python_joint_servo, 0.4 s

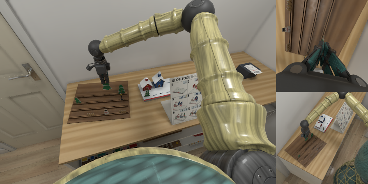R joints 108 29 59 97 104 67 -12, 774 -79 156, 0 0 -100, 95 -30 0, 2. Torso joints 745. Base. Head -24 49. Camera 123 -31 741, 61 -26 -75, -40 -92 0
arm.servo_j([1.878, 0.514, 1.034, 1.691, 1.807, 1.167, -0.210])
arm.gripper.move(0.002)
torso.move(0.745)
base.move(0.000, 0.000, 0.000)
head.move(-0.411, 0.847)

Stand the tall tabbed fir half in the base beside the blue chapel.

arm.servo_j([1.971, 0.634, 1.029, 1.785, 1.786, 1.189, -0.265])
arm.gripper.move(0.000)
head.move(-0.410, 0.847)
